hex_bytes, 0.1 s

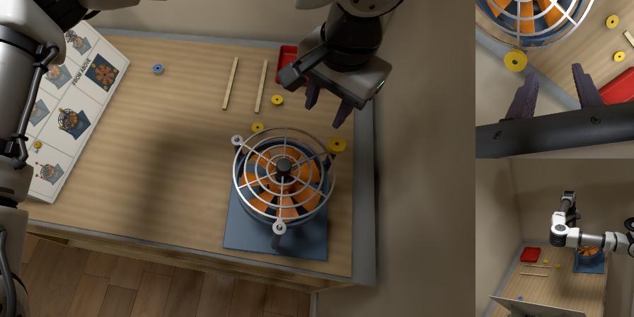R 116 397 279, 0 100 0, -71 0 70, 44. Base. Camera 605, -6 90 44, 100 6 0

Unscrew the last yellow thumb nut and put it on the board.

82875B7F67F47F39A0998800800800
